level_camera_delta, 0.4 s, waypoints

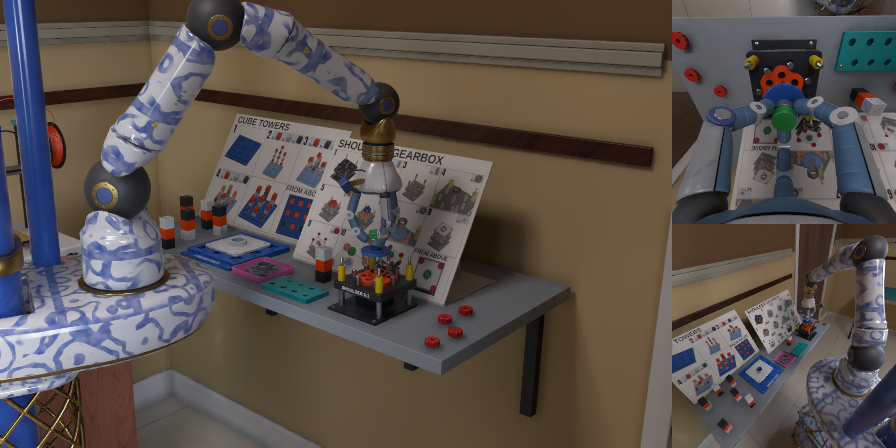R 79 440 1405, 0 100 0, -30 0 95, 26, tips 0 -21 146, 19 11 146, -18 11 145. Base. Camera 583, 0 28 96, 100 0 0

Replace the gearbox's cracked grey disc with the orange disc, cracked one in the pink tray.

R500506500500500500485t500510496i488493494m511494495 B500500500
